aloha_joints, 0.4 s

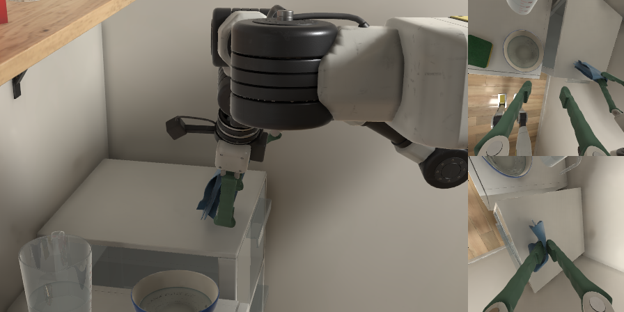R joints 38 11 -20 117 19 -99 -84, 609 -255 1014, 57 -3 -82, 82 -6 57, 2. L joints 112 16 -97 96 -59 -4 171, 562 -21 1040, 15 -39 -91, 0 -92 39, 64. Torso joints 522. Camera 351 1103 1582, 17 -91 -38, -98 -18 1
[1.952, 0.287, -1.693, 1.672, -1.030, -0.067, 2.977, 0.52, 0.669, 0.199, -0.344, 2.047, 0.336, -1.725, -1.459, 0.02, 0.522]

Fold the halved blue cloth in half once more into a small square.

[1.952, 0.286, -1.693, 1.672, -1.030, -0.068, 2.977, 0.52, 0.328, 0.210, -0.229, 2.323, 0.413, -1.526, -1.672, 0.00, 0.522]
